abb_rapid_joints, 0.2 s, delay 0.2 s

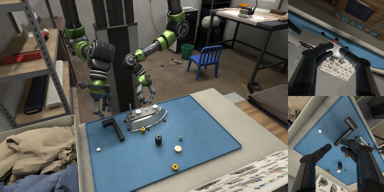R joints -13 -14 121 -30 -80 -134, 415 -199 958, 0 -1 -100, -82 58 0, 22, tips 0 -20 146, 12 19 147, -12 19 147. L joints -80 -22 98 -39 -101 22, 284 38 847, 77 -16 -61, -8 94 -34, 14, tips 0 16 145, 12 -15 147, -12 -15 147. Torso joints 749. Base. Camera 975 -220 1419, -76 27 -59, 36 93 -4
T_ROB_R: MoveAbsJ [-13.3,-13.9,120.9,-29.7,-79.6,-133.6], vmax, fine, tool0;
T_ROB_R: g_MoveTo 22.1;
T_ROB_R: Set_thumb [0.0,-20.1,145.7];
T_ROB_R: Set_index [11.5,19.0,146.7];
T_ROB_R: Set_middle [-11.5,19.1,146.8];
T_ROB_L: MoveAbsJ [-80.2,-22.1,97.9,-38.9,-101.4,22.2], vmax, fine, tool0;
T_ROB_L: g_MoveTo 13.6;
T_ROB_L: Set_thumb [0.0,16.2,145.4];
T_ROB_L: Set_index [11.5,-14.5,146.8];
T_ROB_L: Set_middle [-11.5,-14.5,146.8];
Set_torso [749.0];
Set_base [0.0,0.0,0.0];

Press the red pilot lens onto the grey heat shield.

T_ROB_R: MoveAbsJ [-13.3,-13.8,120.7,-29.7,-79.6,-133.6], vmax, fine, tool0;
T_ROB_R: Set_thumb [0.0,-20.1,145.8];
T_ROB_R: Set_index [11.5,19.2,146.7];
T_ROB_R: Set_middle [-11.5,18.5,146.6];
T_ROB_L: MoveAbsJ [-80.3,-21.7,97.3,-38.8,-101.5,22.2], vmax, fine, tool0;
T_ROB_L: g_MoveTo 13.8;
T_ROB_L: Set_thumb [0.0,16.2,146.0];
T_ROB_L: Set_index [11.5,-14.8,146.9];
T_ROB_L: Set_middle [-11.5,-14.8,146.9];
